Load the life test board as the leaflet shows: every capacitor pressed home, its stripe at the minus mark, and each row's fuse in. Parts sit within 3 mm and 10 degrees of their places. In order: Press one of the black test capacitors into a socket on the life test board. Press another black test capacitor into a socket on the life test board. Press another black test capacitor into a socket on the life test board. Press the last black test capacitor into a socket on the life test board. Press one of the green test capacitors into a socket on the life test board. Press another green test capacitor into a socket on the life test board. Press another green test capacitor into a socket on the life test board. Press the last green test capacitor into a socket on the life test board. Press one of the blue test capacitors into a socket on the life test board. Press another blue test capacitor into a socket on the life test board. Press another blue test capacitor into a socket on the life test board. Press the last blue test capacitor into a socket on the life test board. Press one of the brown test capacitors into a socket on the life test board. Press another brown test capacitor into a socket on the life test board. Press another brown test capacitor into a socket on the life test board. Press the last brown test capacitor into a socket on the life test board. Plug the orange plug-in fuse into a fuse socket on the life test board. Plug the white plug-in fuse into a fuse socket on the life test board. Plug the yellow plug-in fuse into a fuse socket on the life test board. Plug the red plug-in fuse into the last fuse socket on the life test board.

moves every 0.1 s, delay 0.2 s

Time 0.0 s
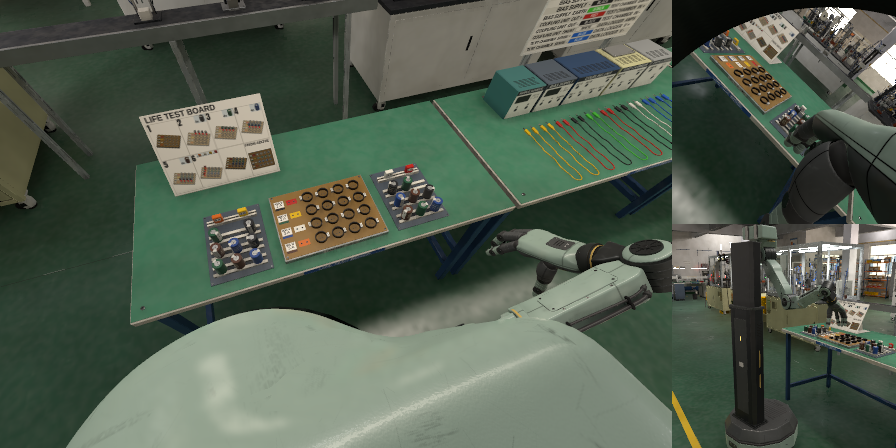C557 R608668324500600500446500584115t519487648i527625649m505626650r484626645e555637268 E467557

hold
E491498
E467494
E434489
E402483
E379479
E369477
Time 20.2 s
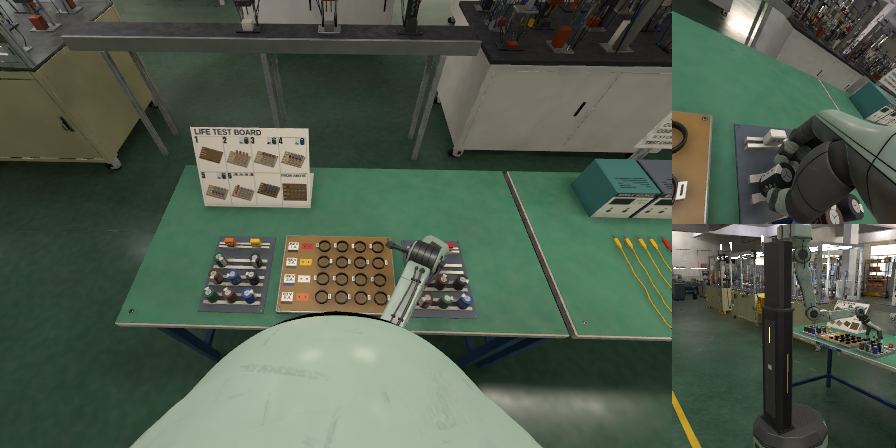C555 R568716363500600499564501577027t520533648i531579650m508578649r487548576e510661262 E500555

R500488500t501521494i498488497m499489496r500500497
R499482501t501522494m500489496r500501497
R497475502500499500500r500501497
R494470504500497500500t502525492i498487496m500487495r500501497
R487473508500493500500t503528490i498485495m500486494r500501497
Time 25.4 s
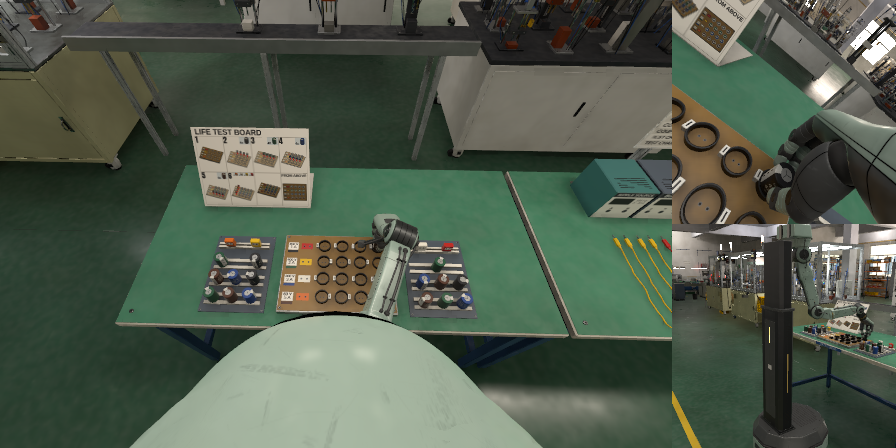C555 R535714381500600500501500600026t520533648i531578649m508577649r487552567e509660270 E500555

R500502500
R500503500
R499502499
R499501499
hold
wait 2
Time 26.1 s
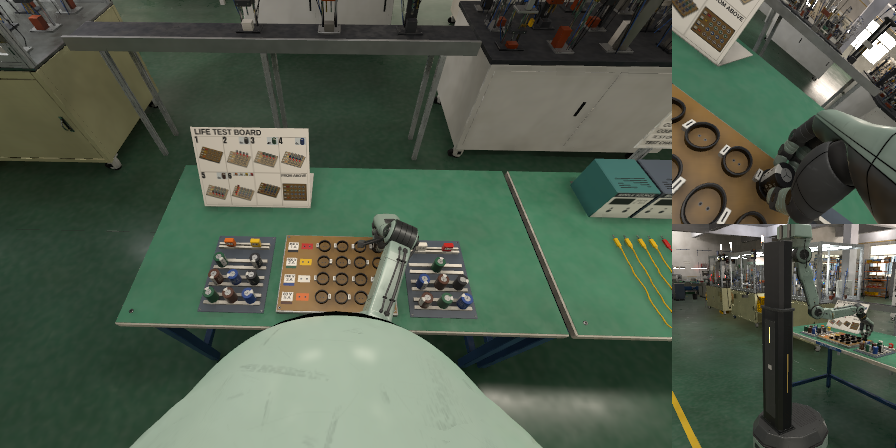C555 R534714381500600500501500600026t520533648i531578649m508577649r487552567e509660270 E500555

hold
hold
R500500499
R500499499
R500498500
R500497499
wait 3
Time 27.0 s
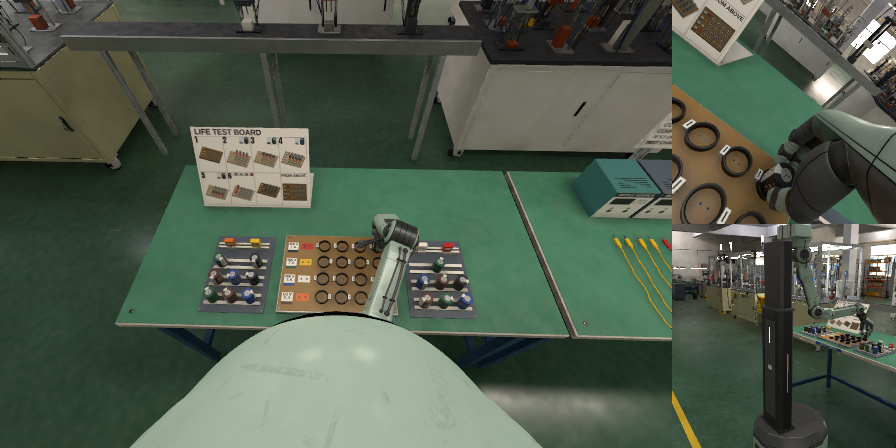C555 R534714380500600500501500600026t520533648i531578649m508577649r487552567e509660269 E500555

hold
hold
R500499499t501528491
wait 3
Rt500517496i499491498m500492497
Rt500503500i500498500m500498500
Rt500499500i500501500m500501500
hold
Rt500500499i500501499m500501499
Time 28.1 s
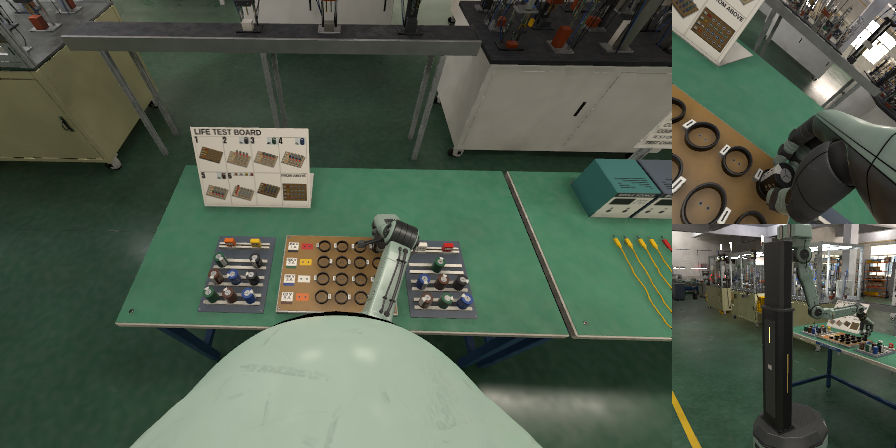C555 R535713381500600500501500600029t520531649i531580650m508578649r487552567e509660269 E500555

Rt500500499m500501500
Rt500496500i499504500m500504500
Rt500493500i499508500m500509500r500498505
Rt500495500m500508500r500499506
Rt500498500i500503500m500504500r500499506
Rm500500501r500499506
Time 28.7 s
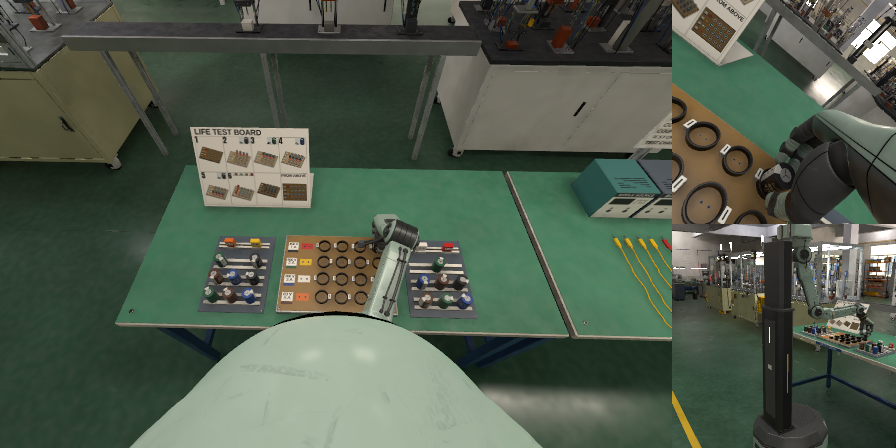C555 R535713380500600500501500600043t520525648i530587649m508587649r487551572e509660269 E500555

Rr500498505
Rr500498505
hold
hold
R500495500t500499501i500501501m500501500
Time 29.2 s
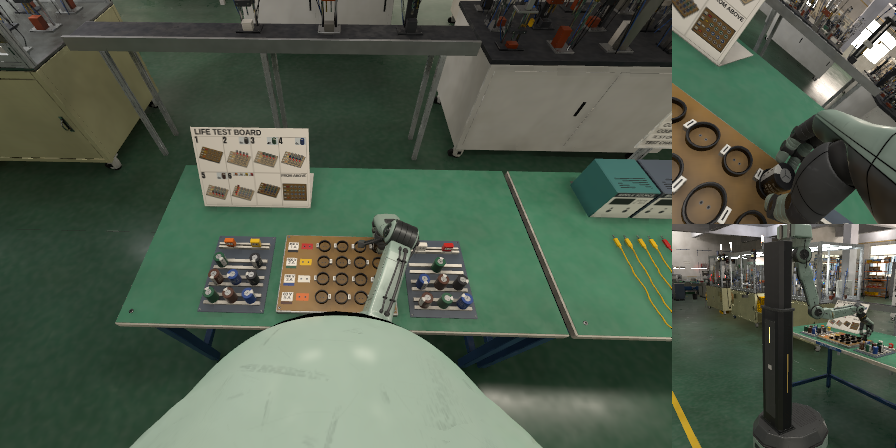C555 R535713381500600500501500600043t520525648i530587649m508587650r487548580e509660269 E500555

R500489500
R500482500t500499500
R500478499500501500500m500501500
R506479497500506500500
R513484493499511500500
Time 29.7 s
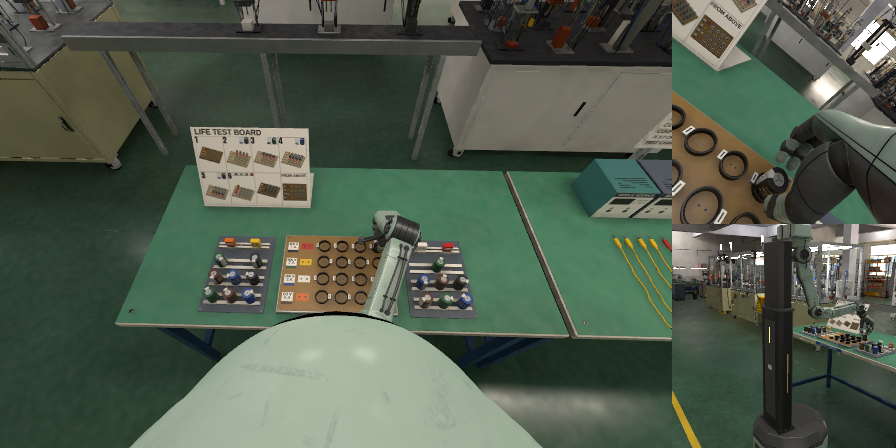C555 R535706380500600500501500600045t520524649i530588650m508588650r487548580e509660270 E500555

R517490491499515501500
R517495491500517500500
R517498491500518500500
R517499492500518500500
R517499492500518499500
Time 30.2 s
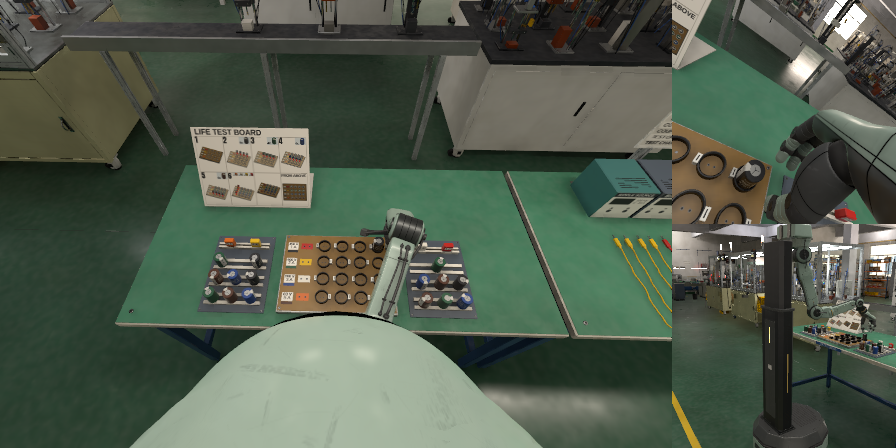C555 R543701376499600500529501596046t520524649i530588650m508588650r487548580e508660267 E500555

R516499491500517499500
R516500491499517500500
R516500491499518500500
R516500491500518499500
R516501491500517499500
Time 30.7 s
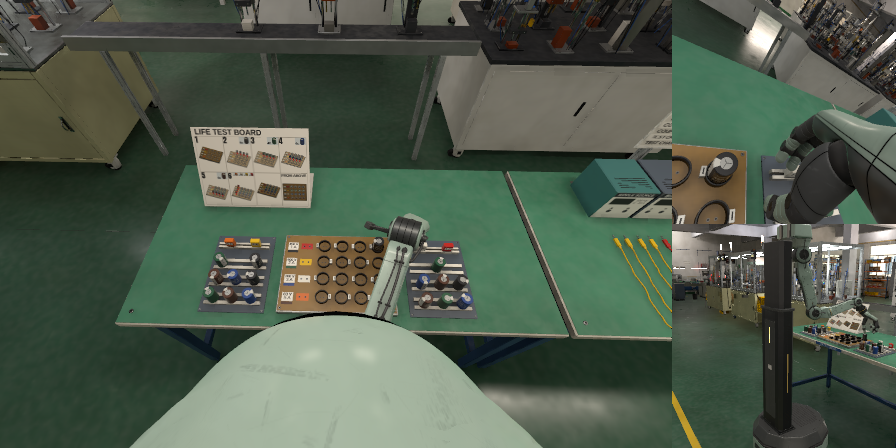C555 R553701371499600500560501580046t520524649i530588650m508588650r487548580e508661265 E500555

R516500491499517499500
R516500492499518500500
R516500492500518500500
R516500493500517499500
R516500492499517499500
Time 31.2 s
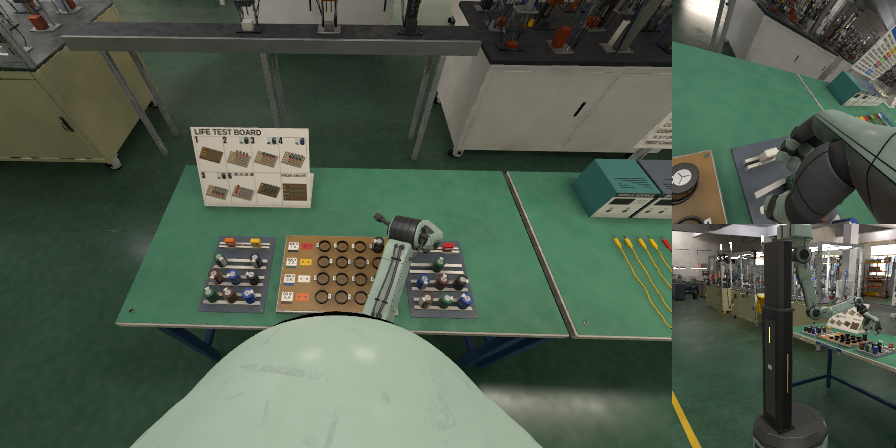C555 R562701366499600500584501555046t520524649i530588650m508588650r487548580e508660266 E500555

R516500492499518500500
R516500492500518500500
R516500492500517500500
R516500491499517499500
R516501491499518499500
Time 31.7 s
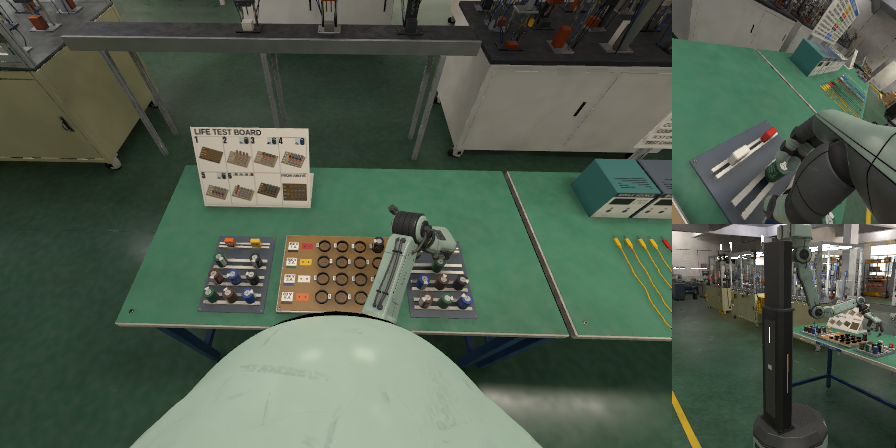C555 R571701361499600501597501524046t520524649i530588650m508588650r487548580e511659271 E500555

R515501491500518500500
R515500491500517500500
R515499491499517500500
R516499491499518500500
R516500491499518500500
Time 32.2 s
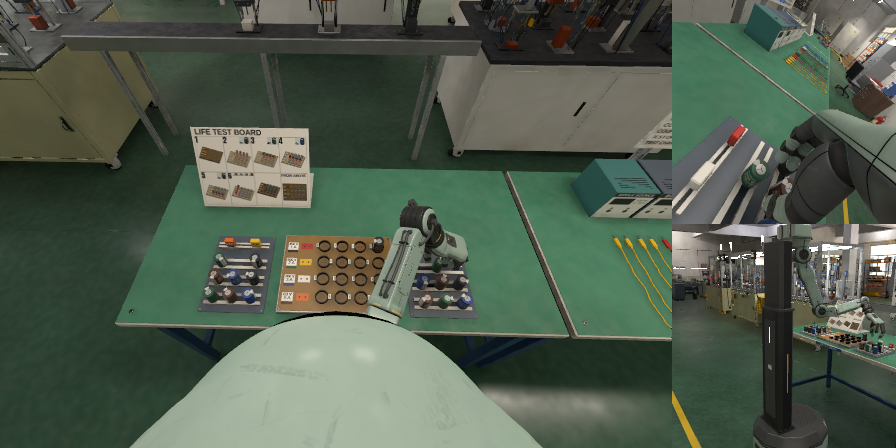C555 R581701356499600501599501486046t520524649i530588650m508588650r487548580e514657277 E500555

R516500491500517500500
R516500491500517500500
R517500491499517500500
R516501491499516500500
R515502492500514499500
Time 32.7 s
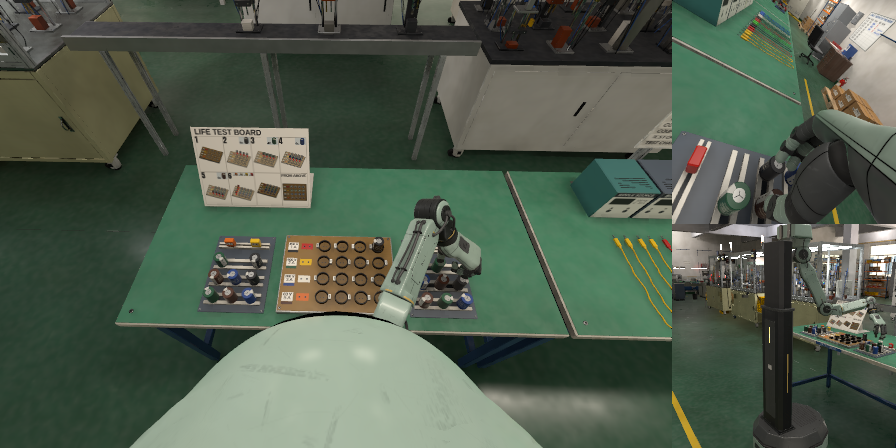C555 R590701351499600501589501454046t520524649i530588650m508588650r487548580e520652284 E500555

R513505493500512499500
R510509494500511500500
R508509496500509500500
R507508496499506500500
R505506498500504500500
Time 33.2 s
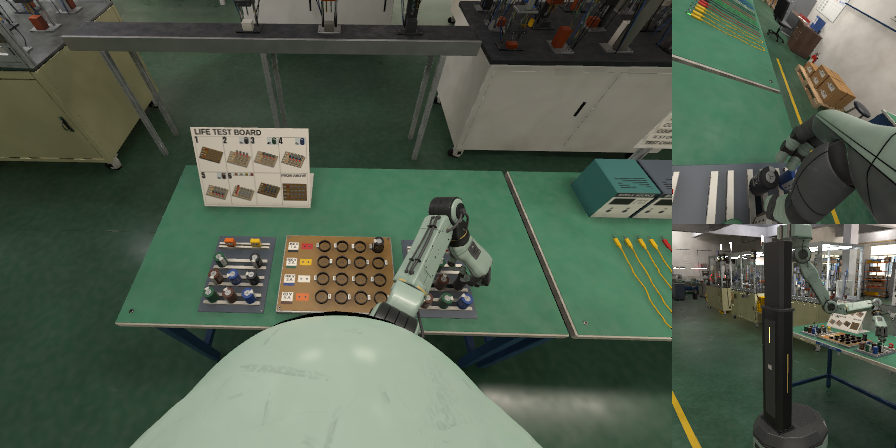C555 R596705347499600501578501437046t520524649i530588650m508588650r487548580e526649289 E500555

R503503499500503500500
R501501499
R501500499
hold
R500500500
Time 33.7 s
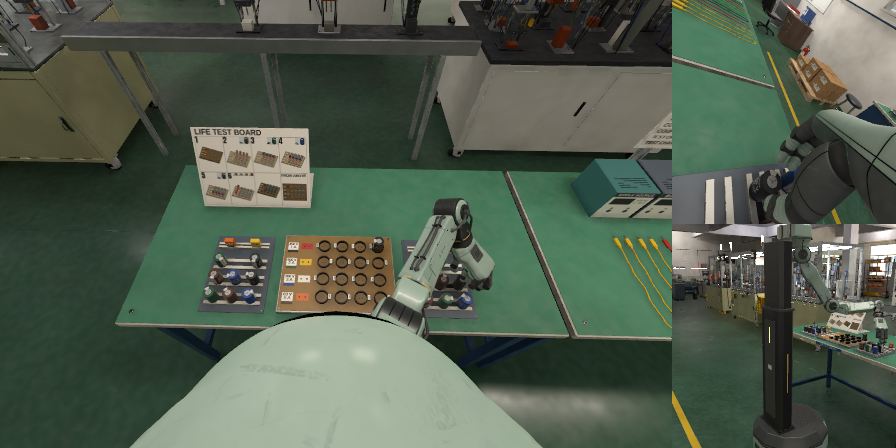C555 R598707346499600500575501433046t520524649i530588650m508588650r487548580e527648290 E500555

R500501500
R501503500
R501506499
R501510499
R500513500
R500512501
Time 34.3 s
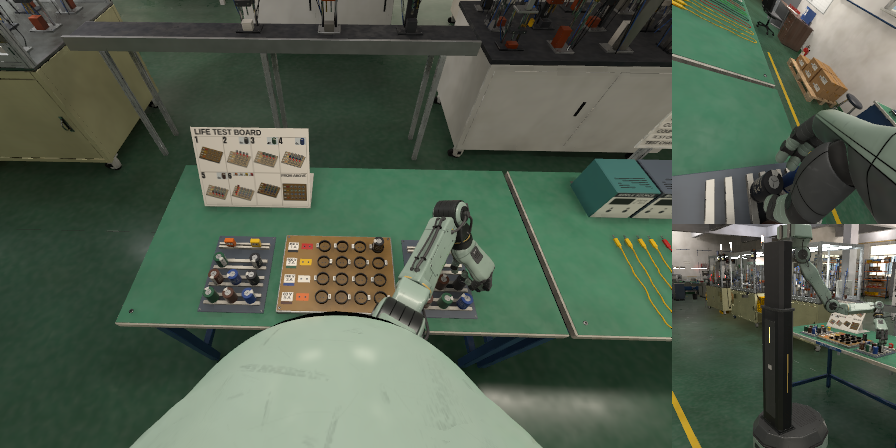C555 R598709346499600500575501433046t520524649i530588650m508588650r487548580e528648290 E500555

R501511500
R501510500
R500508500
R500505500
R500503500
